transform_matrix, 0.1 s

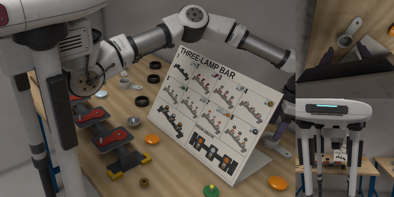R 762 -303 66, -15 14 -98, -71 -70 1, 72. Base. Camera -59 -711 711, 50 68 -54, 80 -60 -1
matrix: 0.683 -0.715 -0.149 0.762 -0.702 -0.699 0.137 -0.303 -0.202 0.011 -0.979 0.066; gripper: 0.072
base: 0.000 0.000 0.000

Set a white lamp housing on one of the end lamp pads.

matrix: 0.684 -0.715 -0.146 0.762 -0.702 -0.699 0.136 -0.304 -0.199 0.010 -0.980 0.059
